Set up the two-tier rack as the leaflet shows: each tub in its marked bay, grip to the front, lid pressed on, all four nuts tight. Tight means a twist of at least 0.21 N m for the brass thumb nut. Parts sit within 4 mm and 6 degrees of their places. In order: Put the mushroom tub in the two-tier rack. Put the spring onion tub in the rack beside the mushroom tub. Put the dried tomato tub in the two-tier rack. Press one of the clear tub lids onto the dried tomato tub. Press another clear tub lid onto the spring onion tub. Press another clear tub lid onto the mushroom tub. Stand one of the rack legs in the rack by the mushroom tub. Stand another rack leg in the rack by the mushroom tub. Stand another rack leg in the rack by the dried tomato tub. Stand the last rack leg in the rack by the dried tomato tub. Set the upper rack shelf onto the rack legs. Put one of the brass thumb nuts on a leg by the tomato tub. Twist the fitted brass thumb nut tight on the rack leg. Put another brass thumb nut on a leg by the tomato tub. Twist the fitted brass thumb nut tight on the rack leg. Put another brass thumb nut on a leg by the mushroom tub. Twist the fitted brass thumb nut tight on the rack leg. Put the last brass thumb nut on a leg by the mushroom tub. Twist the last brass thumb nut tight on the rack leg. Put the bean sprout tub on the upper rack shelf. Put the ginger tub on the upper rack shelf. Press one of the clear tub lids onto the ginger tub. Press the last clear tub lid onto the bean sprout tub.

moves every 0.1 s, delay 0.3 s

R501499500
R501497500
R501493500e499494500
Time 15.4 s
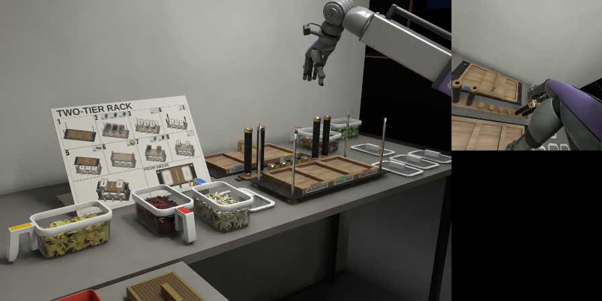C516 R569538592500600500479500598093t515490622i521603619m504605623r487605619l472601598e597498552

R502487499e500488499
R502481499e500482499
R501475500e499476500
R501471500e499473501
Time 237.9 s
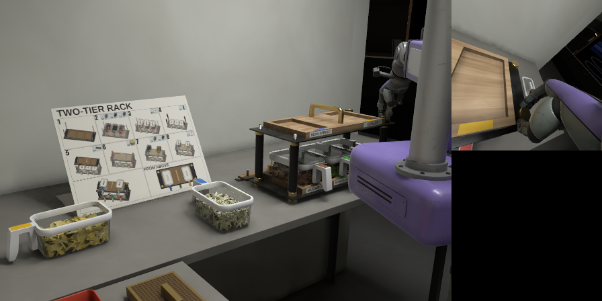C516 R630566597500600500505500600025t514529621i525565622m509572624r492528566l483531557e629517544

R463479508500514499500i499507500m497500499l500499508
R450485511500518499500t501496501i499501500m498498499l500501508
R446487512500519499500r500501503l500501506
R446488512500519500500m500498500r500501503l500501502
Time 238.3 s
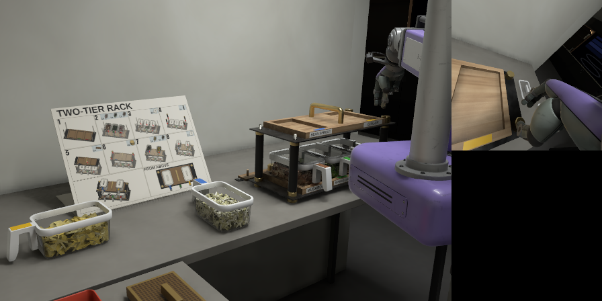C516 R622556599500600500517500599039t514522621i524575623m508577623r492530573l482531564e619508546

R446489512500519500500l500501502
R447493511500519500500l500501502
R447499511500519499500l500501503
R449509511500519499500l500500502
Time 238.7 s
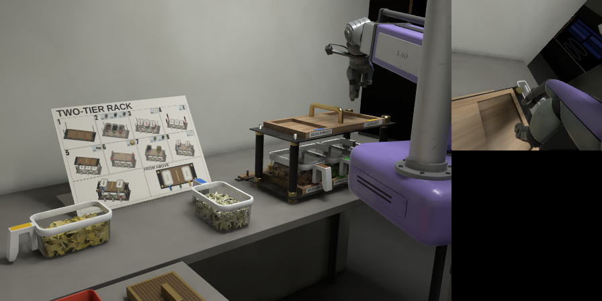C516 R599551605501600500543500590038t515521621i524574623m507575623r491531577l482532568e594504554

R450518511500519500500
R452524511500519500500
R453526511500519500500
R453527511500519500500
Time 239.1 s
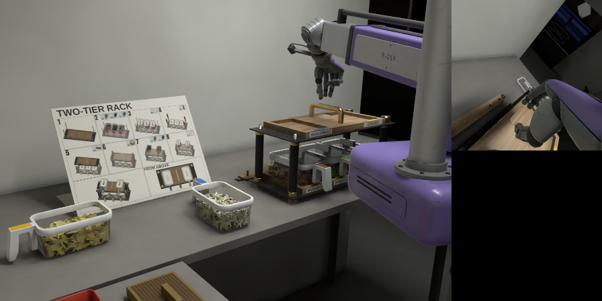C516 R577554610502600499566499575038t515521621i524574623m507574623r491531578l482532570e569507564

R453528510500519500500
R460531508499519500500
R472537504498519499500
R485544499498518498500
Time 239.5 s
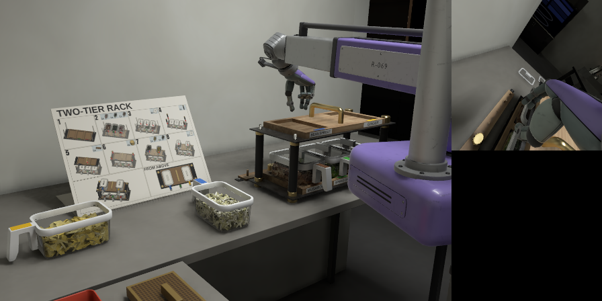C516 R557566615503600498585498553038t515521621i524574623m507574623r491531578l482532570e545517575

R497550495497518497500
R505552493498516498500
R507551493501514500500
R506543493504510503500
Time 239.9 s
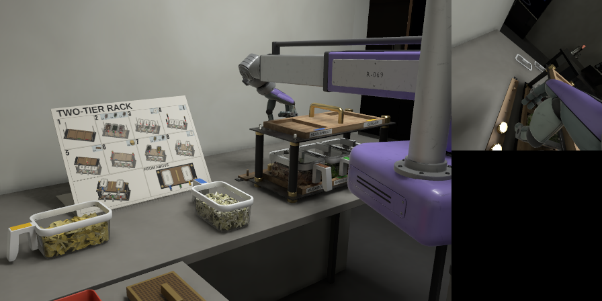C516 R549584615505600494596497529038t515521621i524574623m507574623r491531578l482532570e533533584

R504532494506506505500
R503518496505503504500
R503507498
hold
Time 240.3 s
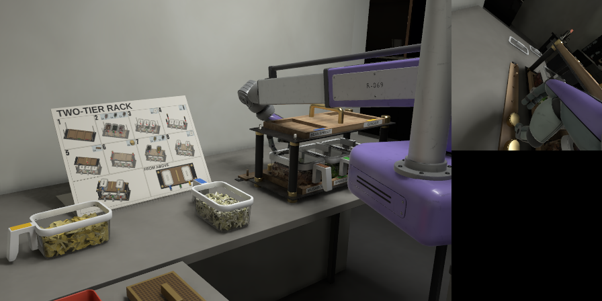C516 R551603613502600498599498513038t515521621i524574623m507574623r491531578l482532570e535549584

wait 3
R501498499
hold
R502498499
hold
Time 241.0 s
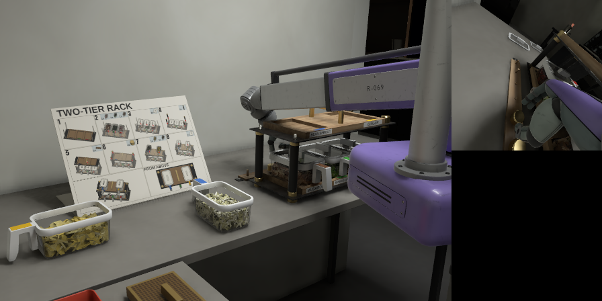C516 R551605612500600500599500512038t515521621i524574623m507574623r491531578l482532570e536550583

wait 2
R501505500
R501512500t500501500m500498500
R501514499t500504500i500496500m500495500
R501512499
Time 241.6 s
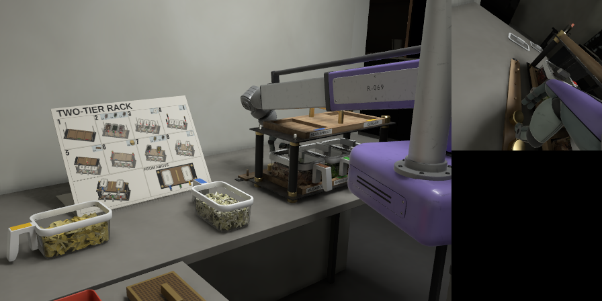C516 R551606612500600500599500512038t515521621i524574623m507574623r491531578l482532570e536551583

R501507499m500495500
Rt500503500i500497500m500495500
Rt500503500i500497500m500495500
Ri500497500m500495500
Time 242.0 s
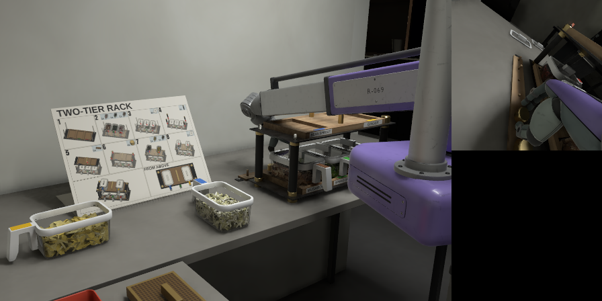C516 R551611612500600500599500512030t515524621i524570623m507569623r491531578l482532570e536555584

Rt500503500i500497500m500497500
Rt500504500i500497500m500500499
Rt500499500i500497500m500501499
Ri500497500
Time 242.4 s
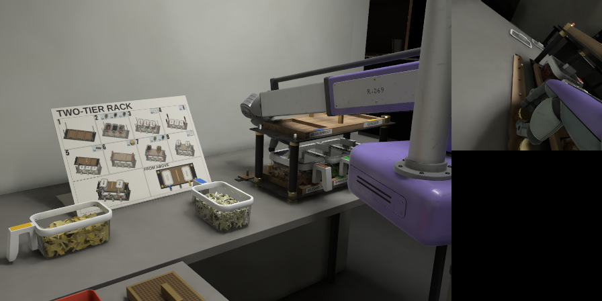C516 R551611612500600500599500512025t515526622i524567623m507565623r491531578l482532570e536556583

Rt500502500i499500500m499498500
Rt501508498i499498499m499496499r500500498l501500499
Rr500499496l501499496
Rt500506499l502499496
Rt500506499i500497500m500497499r500499496l501499496
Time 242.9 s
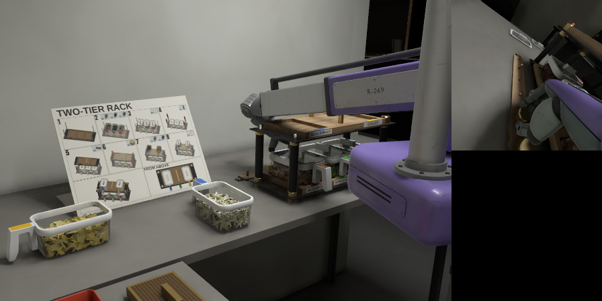C516 R551611612500600500599500512024t515526622i524566623m506566623r491531578l482532570e536556583

R501493500t500507499i500496500m500496499r500499496l501499496
R501483500t500508498r500499496l501499496
R500471501498499499500t500509498i499495499m500495499r500499496l501500496
R499461503494497496500i499495499m500494499r500499496l501500497
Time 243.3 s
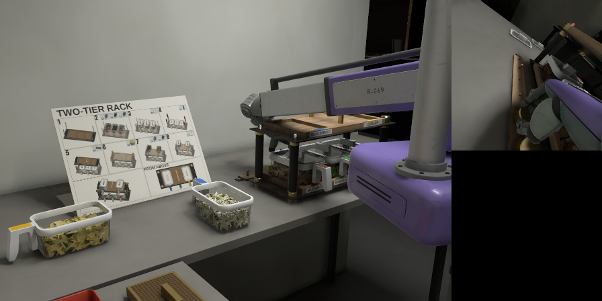C516 R551611612500600500599500512022t515528622i524566623m506565622r492530574l483531566e536555584

R497454504493493495500t500511497i499494499m500493498r500499496l501500497
R496447506496488498500t501512497r500499496l501500497
R496444506500485501500t501513496r500499496
R496446506503484503500r500500496
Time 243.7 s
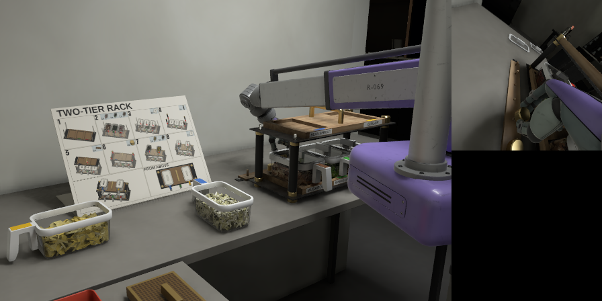C516 R551599613504600495599497515021t515528622i524565623m506565623r492529570l483530561e533543586

R497453504503485503500m500493497l500501499
R497462500502487502500
R497473495501486502500i499494498r500500497
R496482490501484501500
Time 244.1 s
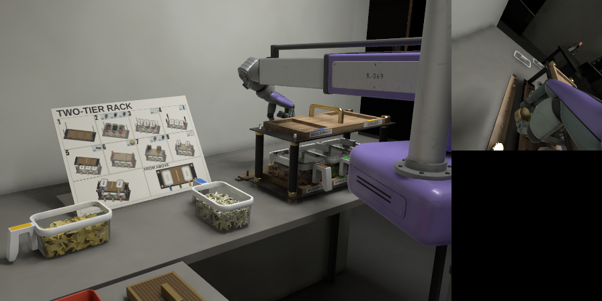C516 R548577616504600496593498536021t515529622i524565623m506564623r492528567l484530558e535524582

R496488487501482500500
R496491486501482500500
R496492486500481501500
R496492486500481501500
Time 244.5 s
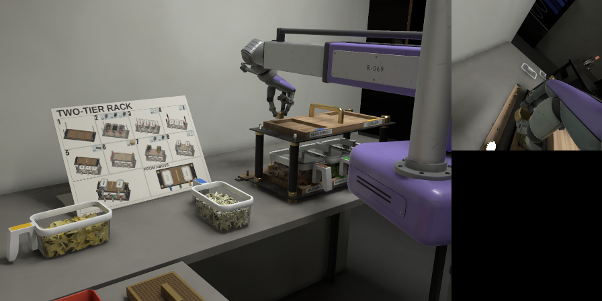C516 R546567614503600498583499555021t515529622i524565623m506564623r492528565l483531557e537517573

R496492486500481500500
R496492486500482500500
R495492486500482501500
R495492486500481501500
